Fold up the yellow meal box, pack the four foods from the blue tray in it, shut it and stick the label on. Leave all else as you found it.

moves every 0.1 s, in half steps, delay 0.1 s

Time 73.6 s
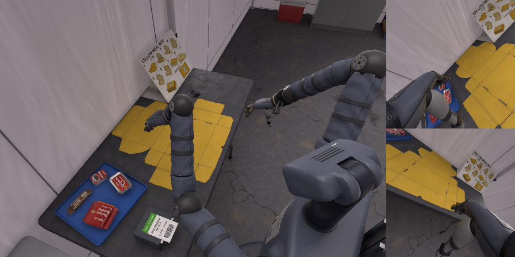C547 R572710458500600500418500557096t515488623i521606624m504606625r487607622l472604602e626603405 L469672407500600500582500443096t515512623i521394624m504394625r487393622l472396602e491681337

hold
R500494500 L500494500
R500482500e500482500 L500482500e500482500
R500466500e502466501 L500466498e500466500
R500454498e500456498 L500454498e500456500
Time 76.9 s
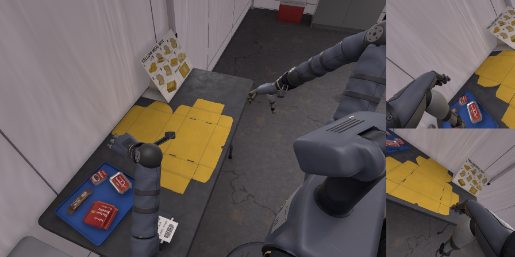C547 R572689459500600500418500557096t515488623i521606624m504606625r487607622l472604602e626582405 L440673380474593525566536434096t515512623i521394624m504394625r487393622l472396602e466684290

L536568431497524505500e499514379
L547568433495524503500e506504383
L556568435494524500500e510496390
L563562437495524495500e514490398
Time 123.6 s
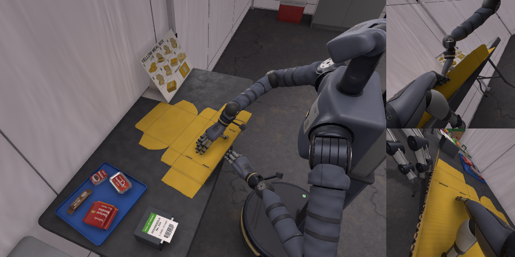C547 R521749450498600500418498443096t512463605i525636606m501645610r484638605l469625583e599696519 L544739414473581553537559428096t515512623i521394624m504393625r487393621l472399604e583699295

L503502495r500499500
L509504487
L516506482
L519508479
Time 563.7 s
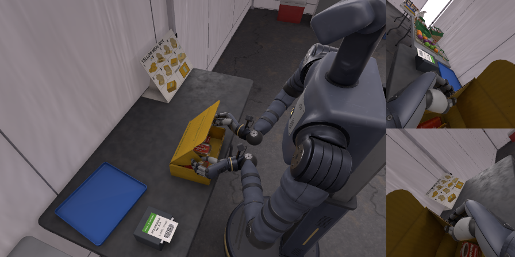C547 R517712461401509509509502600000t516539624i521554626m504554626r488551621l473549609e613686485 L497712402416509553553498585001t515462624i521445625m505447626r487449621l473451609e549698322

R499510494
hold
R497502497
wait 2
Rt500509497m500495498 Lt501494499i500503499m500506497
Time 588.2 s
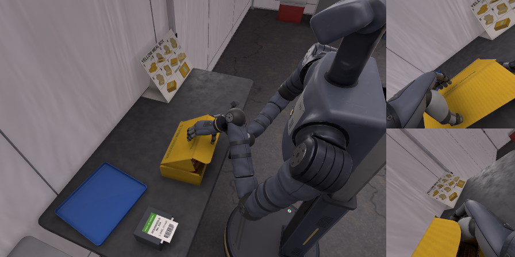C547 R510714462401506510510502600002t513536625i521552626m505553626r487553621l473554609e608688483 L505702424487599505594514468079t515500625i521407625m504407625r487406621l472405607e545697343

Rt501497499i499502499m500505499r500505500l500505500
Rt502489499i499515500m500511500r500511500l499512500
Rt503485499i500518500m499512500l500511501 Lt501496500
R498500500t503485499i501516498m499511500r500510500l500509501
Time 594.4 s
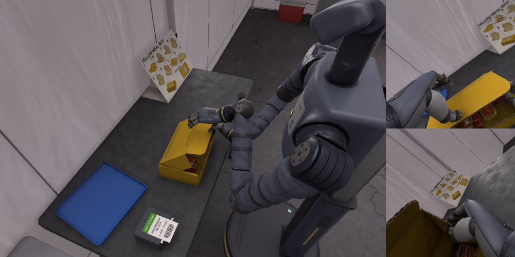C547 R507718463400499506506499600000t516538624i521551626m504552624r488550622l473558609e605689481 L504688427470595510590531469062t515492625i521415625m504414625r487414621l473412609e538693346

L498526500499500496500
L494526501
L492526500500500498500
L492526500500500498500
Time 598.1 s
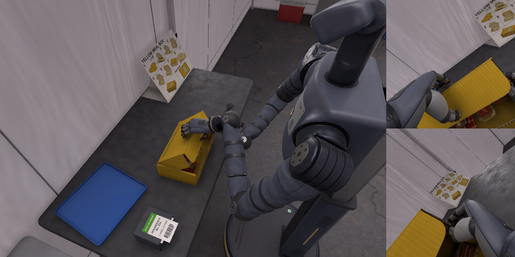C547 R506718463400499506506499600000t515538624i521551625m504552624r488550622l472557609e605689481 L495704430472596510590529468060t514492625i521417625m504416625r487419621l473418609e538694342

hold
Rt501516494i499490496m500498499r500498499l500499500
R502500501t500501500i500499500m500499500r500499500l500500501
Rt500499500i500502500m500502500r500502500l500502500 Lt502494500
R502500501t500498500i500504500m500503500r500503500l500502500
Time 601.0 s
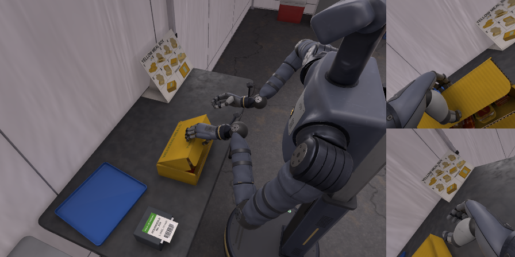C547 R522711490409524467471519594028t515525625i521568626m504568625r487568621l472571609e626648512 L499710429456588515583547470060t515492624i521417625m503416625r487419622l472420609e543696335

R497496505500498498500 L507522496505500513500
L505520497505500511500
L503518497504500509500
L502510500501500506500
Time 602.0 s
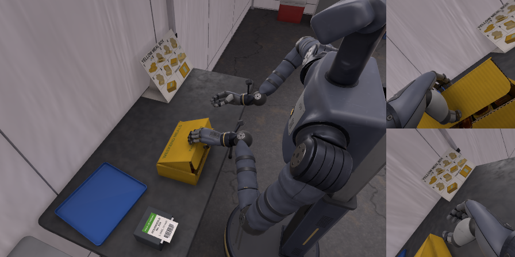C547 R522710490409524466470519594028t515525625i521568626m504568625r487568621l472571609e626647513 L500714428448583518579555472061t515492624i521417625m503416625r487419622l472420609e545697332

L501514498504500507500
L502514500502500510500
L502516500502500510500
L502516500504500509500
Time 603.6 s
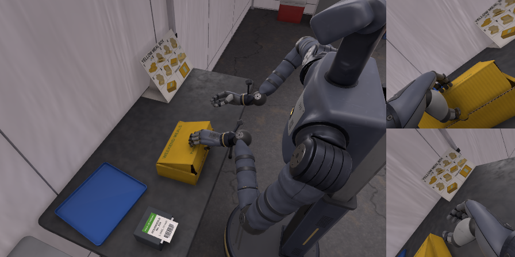C547 R522710490409524466470519594028t515525625i521568626m504568625r487568621l472571609e626647513 L502717428458589515584545471055t515486625i521417625m504416625r487419622l472420609e545698333

L502502500491500473500t500506500i499500500m500501500r500497500l500495500
L500500500500500502500
Li500497500
Ll500498500
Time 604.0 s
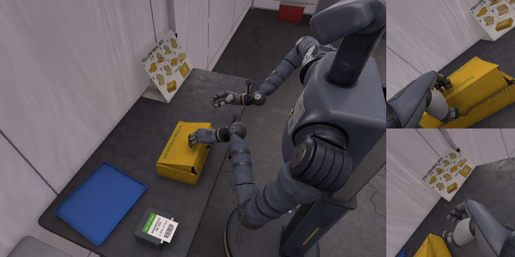C547 R522710490409525466471519594028t515525625i521568626m504568625r487568621l472571609e626647513 L502717427469595511589532469055t515487625i521418625m504417626r487417622l472417609e544697335

Li500499500
hold
hold
L500500502499500496500
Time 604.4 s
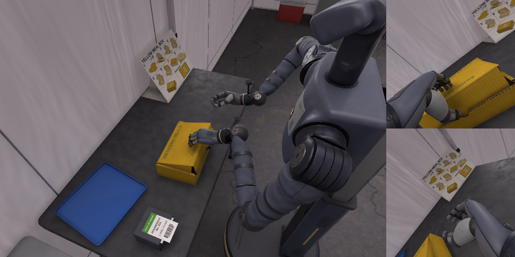C547 R522710490409525466471519594028t515525625i521568626m504568625r487568621l472571609e626647513 L502717427467594511588535469058t515490625i521416625m504417626r487416622l472415609e545697334

L503500503498500492500
L504504501497500488500
L504510499494500485500
L504516499494500485500
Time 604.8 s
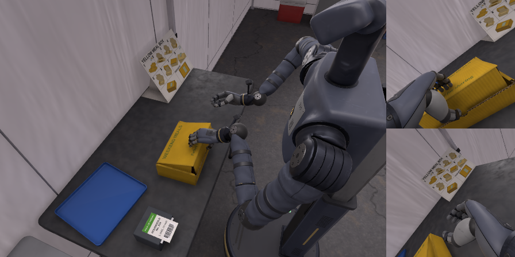C547 R522710490409525466471519594028t515525625i521568626m504568625r487568621l472571609e626647513 L503717428472595510590530469058t515490625i521416625m504416625r487416622l472415609e545697336

L504520499497500486500
L504522499498500490500
L503522497496500493500
L503520497m500502500
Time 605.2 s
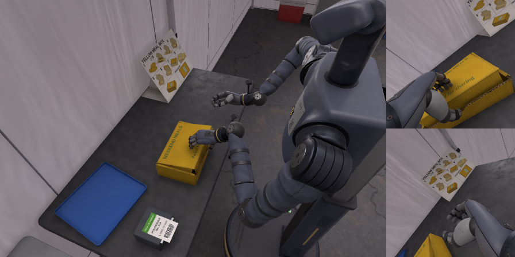C547 R522710490409525466471519594028t515525625i521568626m504568625r487568621l472571609e626647513 L504721427481598507592521468059t515490625i521416625m504416625r487416622l472415609e545697337

L503520497500500498500
L503518497
L503514497
L501508498m499503500
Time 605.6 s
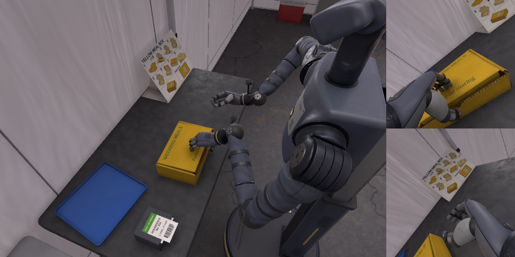C547 R522710490409525466471519594028t515525625i521568626m504568625r487568621l472571609e626647513 L505724427482598506593519468059t515490625i521416625m504415625r487416622l472415609e546698336

hold
Lm499503500
hold
Lm500503500
L500504498m500503500
L500506498
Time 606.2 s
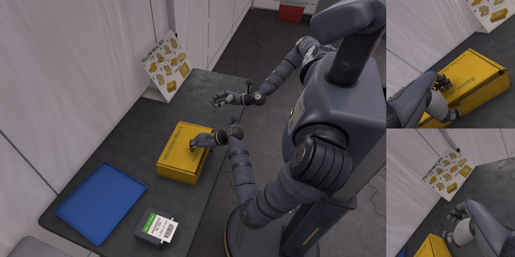C547 R522710490409524466471519594028t515525625i521568626m504568625r487568621l472571609e626647513 L505725427482598507593519468059t515490625i521416625m504416625r487416622l472415609e546698336

Lm500503500
L502506500
hold
L500504500
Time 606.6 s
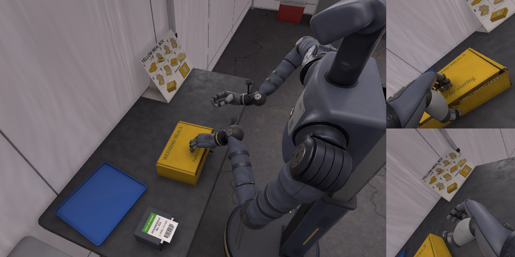C547 R522710490409525466471519594028t515525625i521568626m504568625r487568621l472571609e626647513 L505726427482598506593519468058t515490625i521416625m504417625r487416622l472415609e546698336

L500506500m501503500
Lm501502500
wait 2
Rt501501500i500502500
Rt521505500i501511501m500508502r500503501 Lm500501500
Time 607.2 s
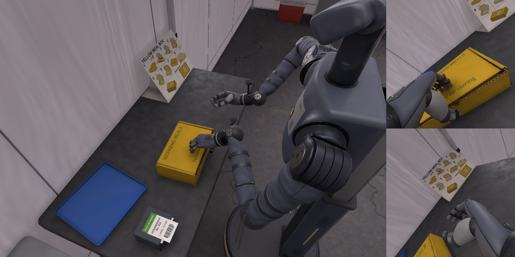C547 R522710490409525466470519594028t515525625i521568626m504568625r487568621l472571609e626647513 L505726427482598506593519468058t515490625i521416625m504418625r487416622l472415609e546698336

Rt543528490i503540495m500530504r499515503l498506500
Rt550547474i505562481m500561494r497545498l494520498
Rt531561459i505558474m500571479r496561485l490538488
Rt497557457i503536476m501553474r497554477l490542479 Lm500501500
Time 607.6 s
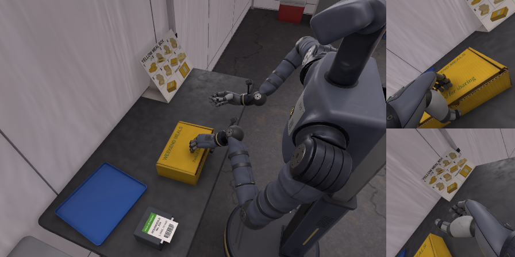C547 R522710490409524466470519594040t556547617i523606622m504599629r486586625l470578609e626647513 L505726427482598506593519468058t515490625i521416625m504418625r487416622l472415609e546698336

Rt487536471l494530480
Rt489516488i500506494m501509491 Lm500500501
Rt495505497r499507494l499506494
R500500500502498500500i500501499 L502498500t500494500i500506500m500506500r500506500l500507500
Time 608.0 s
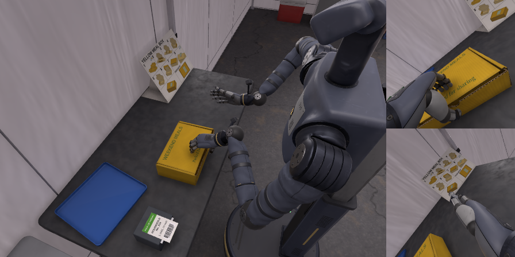C547 R522710490409524466471519594030t558603574i527643598m505652604r483640602l461620588e626647513 L505726427482598506593519468058t515490625i521416625m504417625r487416622l472415609e546698336

R498502500506494500500i500501499r500503496 L501486498500500502500t500488500i500512500m500511500r500512500l500512500
R494502500511490501500t501500500 L503472495502500508500t500493500i500508500m500507500r500507500l500505500
R491502498515484502500t500500501i500499500 L504456491505498513500t500495500i500502500m500501500r500505500l500504500
R492502500519478503500i500499501 L504452484506498517500t500501500i500501500m500501500r500501500
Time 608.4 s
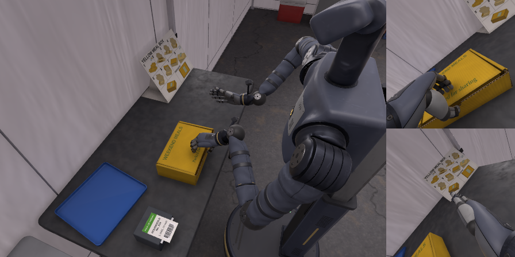C547 R521711490411526463465513593031t557604574i527645596m505653602r483644598l460623585e626647513 L505722426478597507592523468040t515481625i521426625m504426626r487425622l472423609e546698335

R492504500521476503500t501500500 L505464478507500521500t499500500i500501500m500501500r500503500l500503500
R489506499523474502500t499500500r500500501 L503478470508502523500t500497499i500504499m500503499r500502500
R487504499523474502500 L500486461508502523500t500499500i500501500m500501500
R487504499524474504500t500500499 L498488449508502523500t500495500i500502500m500502500
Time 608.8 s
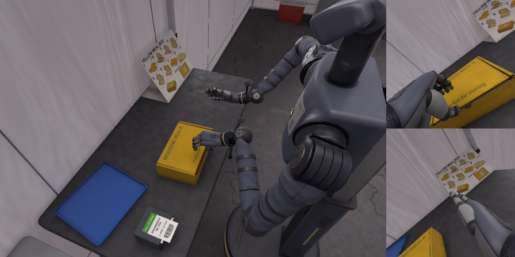C547 R519712489419532451448497585031t557603574i527644597m505653602r483645597l460623585e625647513 L505714421463592513587539470038t515480624i521428625m504427625r487428622l472426609e547698326

R489506499526474504500t499501500 L498490441508502523500t500501500i500499500m500499500
R489506497525476502500t499501500r500500499 L494492434508502523500t500495500i500502500m500501500
R487504499523476502500 L493494430508504523500t500499500i500501500m500501500
R485504500523474502500t501500500 L490496428508504523500t500499500
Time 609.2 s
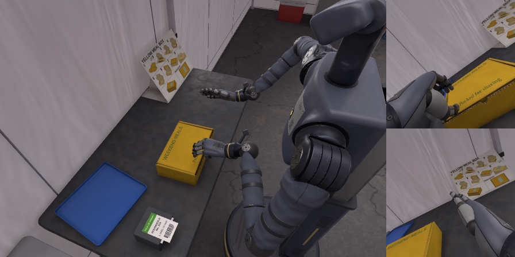C547 R517713489427539444434483574030t556604574i527644597m505653602r483644598l460623585e623647513 L504712410450585519579553471036t515478624i521428625m504427625r487428622l472426609e547696313

R487504499523474502500 L490496428508502523500
R489504499524474504500r500500501 L493498432508502523500e500464424
R489504499524474504500t499500500 L496500435510502522500e500464432
R489504499523476502500r500500501 L494502435510500522500e503464439
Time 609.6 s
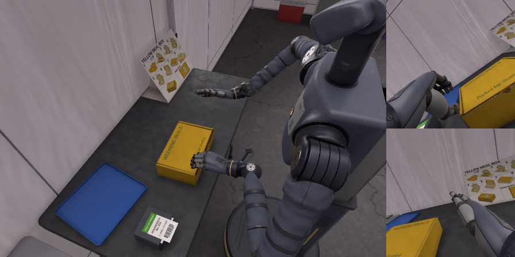C547 R515715488439549438421468552030t557604574i527644597m505653602r483645597l460623585e619647514 L501710393435572526567570474034t515477624i521429625m504429625r487428622l472426609e548687290

R487504497523476502500t499500500 L494502434508500523500
R487504497525474502500 L495504431507500521500
R489504497526474504500 L497510431507500519500
R489504497524474504500 L497514431507500519500
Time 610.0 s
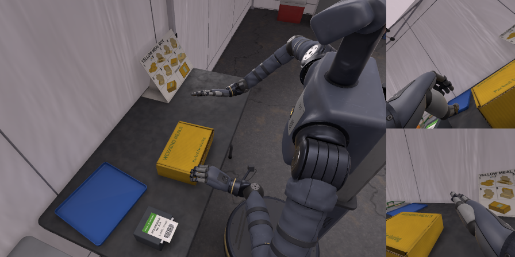C547 R513716488449559437414460532030t556604574i527644597m505653602r483645598l460623585e615647515 L500710380426560530556580478034t515477624i521429625m504429625r487428622l472426609e548681281

R487504497523474502500r500500499 L499516430507500519500
R487504497523474502500 L497516431507498519500
R489504497523474502500 L498520433507498519500
R489504497523476502500 L497522431507500519500e498484484
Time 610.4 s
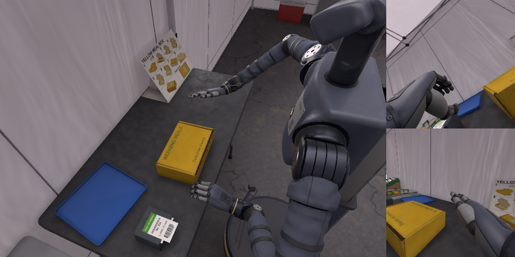C547 R510718487461570440411454504030t556604574i527644597m505653602r483644597l460623585e607645516 L499714363417545533542589483034t515477624i521429625m504429625r487428622l472426609e550673272

R489504497524476504500 L493524430507500519500e495488489
R487504497526474504500 L487526431507498519500e499496496
R486504495525474502500 L484528436507498519500e501504504
R486504495523474502500 L479530439509500520500
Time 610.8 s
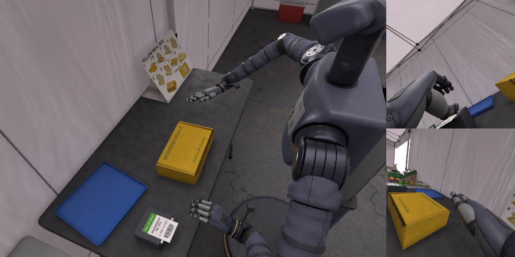C547 R508719487469579447414453481030t556604574i527644597m505653602r483645597l460623585e603644516 L497718349412533535530595488034t515477624i521429625m504429625r487428622l472426609e549671271

R488504495523474502500 L471530443509500518500
R489504497523474502500 L468530448506498517500
R489504497524474504500 L470534456506498515500
R489504497524476504500 L476534463503498512500
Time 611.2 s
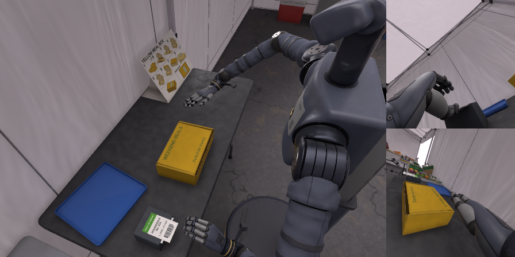C547 R506720486477587456421457456030t556604574i527644597m505653602r483645597l460623585e596642516 L491724337409517537516598494034t515477624i521429625m504429625r487428622l472426609e549675274

R490504492523474502500 L481526472502498508500
R490504494523474502500 L486518479501500506500
R490504494523476502500 L493508489501500504500
R492506494521480503500
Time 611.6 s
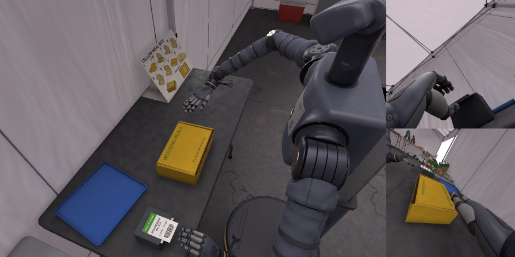C547 R504722486482593469433465435030t556604574i527644597m505653602r483645597l460623585e589639515 L486729330408510537509600496034t515477624i521429625m504429625r487428622l472426609e549680280

R493504496515484502500
R496502499511488501500
hold
hold
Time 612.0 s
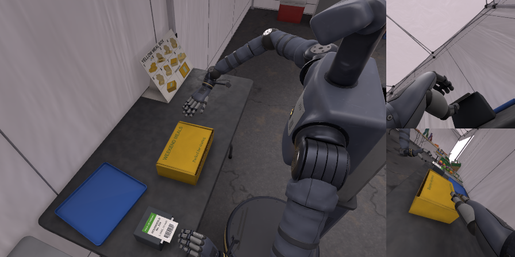C547 R502723485484596479442474423030t556604574i527644597m505653602r483645597l460623585e585638515 L486729330408509537508600496034t515477624i521429625m504429625r487428622l472426609e549680280

hold
L497500503
L491500504
L483500506
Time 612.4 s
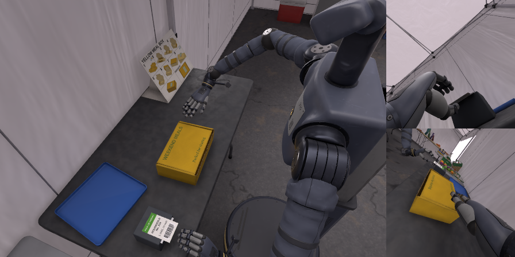C547 R502723485484597479443474422030t556604574i527644597m505653602r483645597l460623585e585638515 L486729330408509537508600496034t515477624i521429625m504429625r487428622l472426609e549680280

L479500507
L478500510
L476500510
L478500510
